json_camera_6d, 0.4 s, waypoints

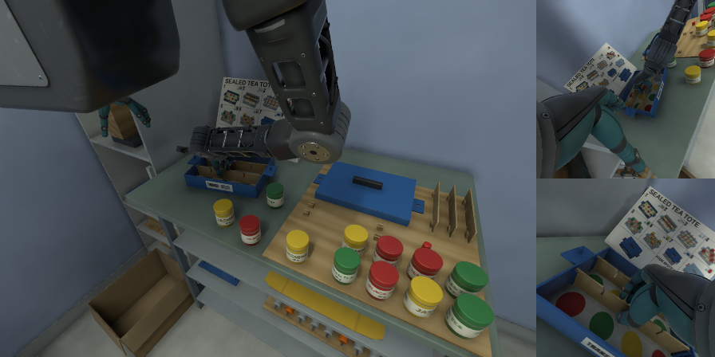R -163 -28 885, 3 74 68, 22 -66 71, 24, tips 15 27 124, 24 66 126, 7 66 125, -10 41 66. L -424 -151 731, 4 81 59, -86 33 -38, 96, tips 15 12 123, 21 -106 124, 4 -106 125, -13 -107 122. Base. Camera 532, -5 -81 -59
{"right": {"position": [-0.163, -0.028, 0.885], "rotation": [-0.975, -0.124, 0.186, 0.221, -0.665, 0.714], "gripper": 0.024, "thumb": [0.015, 0.027, 0.124], "index": [0.024, 0.066, 0.126], "middle": [0.007, 0.066, 0.125], "ring": [-0.010, 0.041, 0.066]}, "left": {"position": [-0.424, -0.151, 0.731], "rotation": [0.504, 0.491, -0.711, -0.863, 0.328, -0.385], "gripper": 0.096, "thumb": [0.015, 0.012, 0.123], "index": [0.021, -0.106, 0.124], "middle": [0.004, -0.106, 0.125], "ring": [-0.013, -0.107, 0.122]}, "base": [0.000, 0.000, 0.000]}

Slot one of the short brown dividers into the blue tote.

{"right": {"position": [-0.163, -0.062, 0.859], "rotation": [-0.975, -0.124, 0.186, 0.221, -0.665, 0.714], "gripper": 0.025, "thumb": [0.015, 0.027, 0.124], "index": [0.024, 0.067, 0.126], "middle": [0.007, 0.066, 0.125], "ring": [-0.010, 0.041, 0.066]}, "left": {"position": [-0.424, -0.151, 0.731], "rotation": [0.504, 0.491, -0.711, -0.863, 0.328, -0.385], "gripper": 0.096, "thumb": [0.015, 0.012, 0.123], "index": [0.021, -0.106, 0.124], "middle": [0.004, -0.106, 0.125], "ring": [-0.013, -0.107, 0.122]}, "base": [0.000, 0.000, 0.000]}
